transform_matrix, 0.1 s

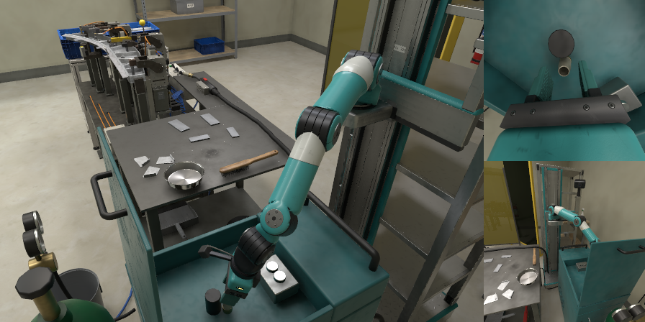R 803 135 86, 28 -19 -94, -55 -84 1, 46. Camera 1040 620 851, -40 -73 -56, -88 48 1
matrix: 0.791 -0.545 0.279 0.803 -0.511 -0.838 -0.190 0.135 0.338 0.008 -0.941 0.086; gripper: 0.046

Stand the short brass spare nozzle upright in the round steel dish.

matrix: 0.790 -0.544 0.284 0.803 -0.510 -0.839 -0.188 0.136 0.341 0.004 -0.940 0.059
